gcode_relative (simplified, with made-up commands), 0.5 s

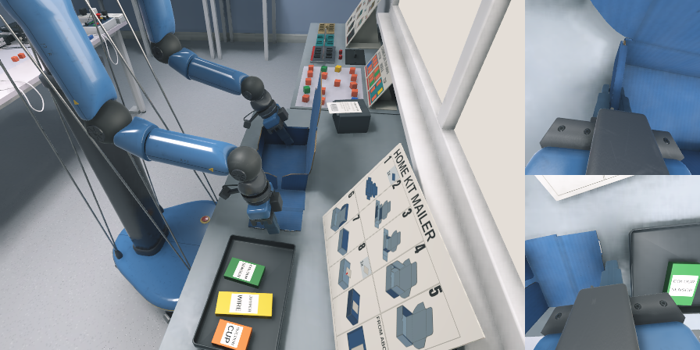R 488 -245 30, 26 2 -97, 6 -100 -1, 0. L 478 155 23, 53 3 -85, 5 -100 0, 14. Base. Camera 584 -740 675, -17 72 -67, 98 19 -4

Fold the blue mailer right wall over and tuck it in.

T1 G91 G1 X1.0 Y0.5 Z-2.7
T2 G91 G1 X0.0 Y0.0 Z0.0 A0.0 B0.0 C0.0 S9.0
